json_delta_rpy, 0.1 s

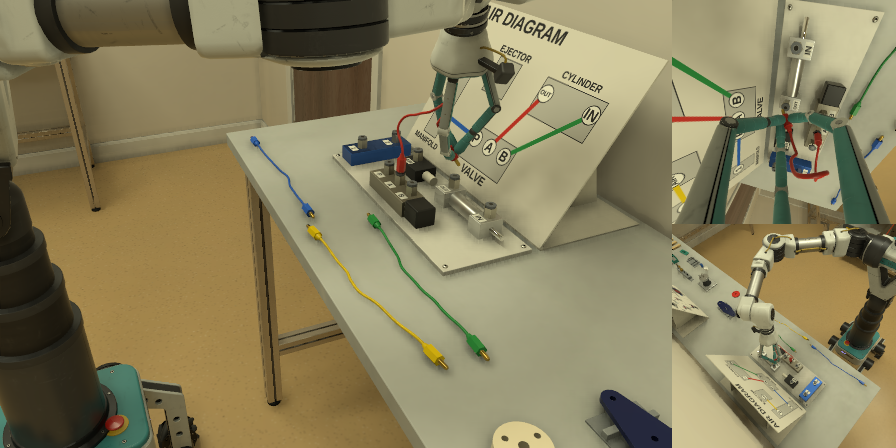R 679 -191 105, 16 17 -97, -92 39 -9, 4, tips 0 -4 197, 9 8 199, -9 -1 199. Base. Camera 162 -897 494, 35 78 -52, 91 -41 0

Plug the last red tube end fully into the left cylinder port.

{"arm": {"position": {"x": 0.5, "y": -0.5, "z": -0.6}, "rotation": {"roll": 3.4, "pitch": 1.5, "yaw": -5.0}, "grip": 0.01}}
